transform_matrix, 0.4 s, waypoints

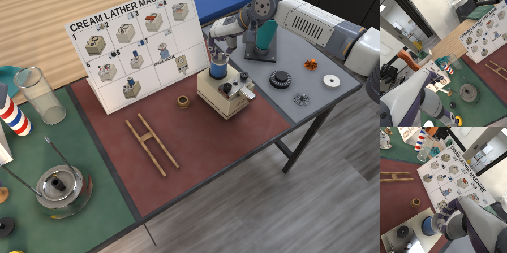R 726 -347 182, 3 -3 -100, 83 56 1, 9, tips 16 34 124, 24 58 125, 6 59 125, -10 42 56, -22 41 51. L 564 233 409, 0 0 -100, -100 0 0, 96, tips 15 12 123, 21 -106 124, 4 -106 125, -13 -107 122, -28 -104 102. Camera 227 82 794, 45 -29 -84, -54 -84 0
right matrix: -0.562 0.827 0.031 0.726 0.826 0.563 -0.030 -0.347 -0.043 0.009 -0.999 0.182; gripper: 0.009; thumb: 0.016 0.034 0.124; index: 0.024 0.058 0.125; middle: 0.006 0.059 0.125; ring: -0.010 0.042 0.056; little: -0.022 0.041 0.051
left matrix: 0.001 -1.000 -0.001 0.564 -1.000 -0.001 -0.001 0.233 0.001 0.001 -1.000 0.409; gripper: 0.096; thumb: 0.015 0.012 0.123; index: 0.021 -0.106 0.124; middle: 0.004 -0.106 0.125; ring: -0.013 -0.107 0.122; little: -0.028 -0.104 0.102

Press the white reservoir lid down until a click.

right matrix: -0.561 0.827 0.031 0.726 0.826 0.562 -0.031 -0.348 -0.043 0.008 -0.999 0.184; gripper: 0.000; thumb: 0.017 0.053 0.117; index: 0.022 0.049 0.122; middle: 0.005 0.049 0.121; ring: -0.010 0.043 0.056; little: -0.021 0.041 0.051
left matrix: 0.001 -1.000 0.000 0.564 -1.000 -0.001 -0.001 0.233 0.001 0.000 -1.000 0.409
